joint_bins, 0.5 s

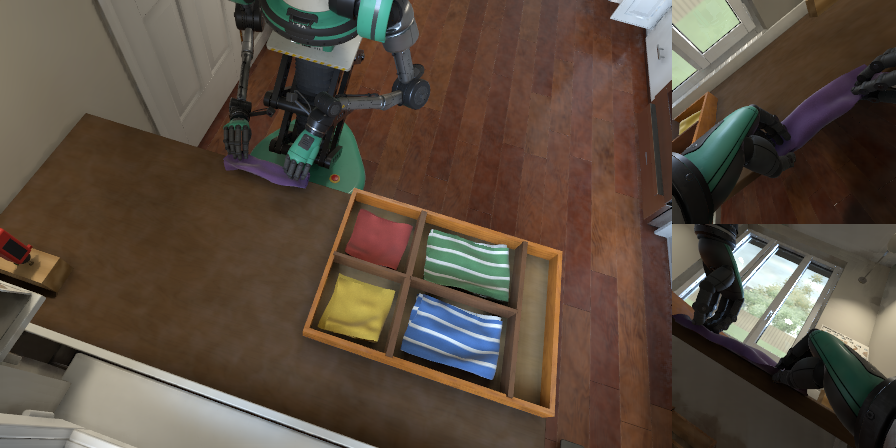R joints -22 9 -12 108 -17 32 17, 423 -78 745, 85 38 -38, 35 15 93, 0, tips 15 35 127, 20 51 126, 2 50 127, -13 48 122, -28 49 109. L joints 6 28 -29 132 7 -71 35, 421 79 752, 8 -16 -98, -98 17 -11, 20, tips 15 -29 124, 21 -65 125, 4 -65 125, -12 -65 122, -28 -67 110. Torso joints 189. Base. Camera 1098 355 1764, -47 -8 -88, -30 95 7

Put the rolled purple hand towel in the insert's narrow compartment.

128 128 128 128 128 128 128 0 128 128 128 128 128 128 128 128 128 128 128 128 128 128 128 134 126 129 136 131 115 127 54 128 128 128 128 128 128 128 128 128 128 128 128 128 128 128 128 128 128 128
